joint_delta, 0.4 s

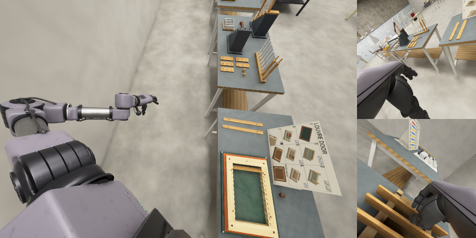R joints -32 39 50 21 -56 138, -65 -711 22, -5 -4 -100, -82 -57 7, 14, tips 15 32 124, 22 61 126, 5 61 126, -11 40 66, -27 37 59. L joints -44 71 122 14 -35 59, 361 438 260, 0 0 -100, -100 0 0, 96, tips 15 12 123, 26 -105 124, 5 -106 125, -16 -106 122, -40 -102 103. Torso joints 743. Base. Camera 204 40 954, 30 27 -92, 67 -74 0

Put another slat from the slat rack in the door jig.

R499500502498499503490t500505500i499494500m500494500r500500500l500500499 B500500500
